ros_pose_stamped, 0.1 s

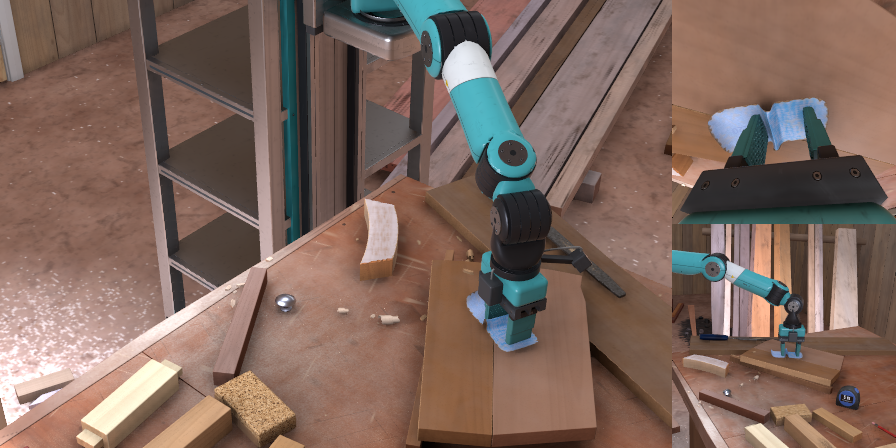R 762 -463 59, 0 0 -100, 92 -39 0, 45. Camera 1390 -1536 1137, -54 60 -60, 74 67 0
pose: {position: {x: 0.7623, y: -0.4634, z: 0.0590}, orientation: {x: 0.832, y: 0.554, z: 0.000, w: 0.001}}
gripper: {position: 0.0455}

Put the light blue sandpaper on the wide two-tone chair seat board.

pose: {position: {x: 0.7617, y: -0.4635, z: 0.0723}, orientation: {x: 0.832, y: 0.554, z: 0.000, w: 0.002}}
gripper: {position: 0.0454}
